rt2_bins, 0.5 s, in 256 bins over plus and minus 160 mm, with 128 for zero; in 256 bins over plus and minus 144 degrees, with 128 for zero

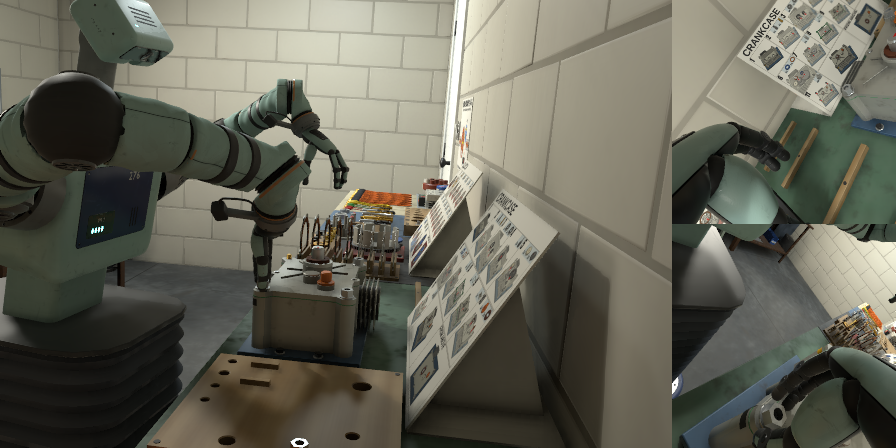R 397 -34 980, 0 0 -100, -41 91 0, 28, tips 13 19 104, 18 59 105, 4 60 106. L 365 360 1093, 1 0 -100, -98 19 -1, 66, tips 13 0 105, 20 -79 106, 5 -78 105. Camera 741 -872 1241, -26 95 -18, 96 28 6

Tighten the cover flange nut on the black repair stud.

0 129 128 128 128 128 158 166 128 128 128 128 128 128 128 128 128 128 129 128 128 128 128 45 128 128 128 128 128 128 128 128 128
